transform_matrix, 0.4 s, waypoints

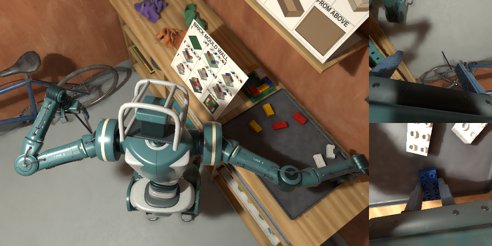R -21 -796 25, 0 -1 -100, 64 -77 1, 31. L 200 424 117, 0 0 -100, 0 100 0, 110. Base. Camera -377 -117 1320, 42 2 -91, 4 -100 0
right matrix: 0.770 0.638 0.000 -0.021 0.638 -0.770 -0.013 -0.796 -0.009 0.010 -1.000 0.025; gripper: 0.031
left matrix: -1.000 0.001 0.004 0.200 0.001 1.000 0.000 0.424 -0.004 0.000 -1.000 0.117; gripper: 0.110
base: 0.000 0.000 0.000

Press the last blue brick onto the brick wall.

right matrix: 0.770 0.638 0.000 -0.019 0.638 -0.770 -0.013 -0.795 -0.008 0.009 -1.000 0.041; gripper: 0.023
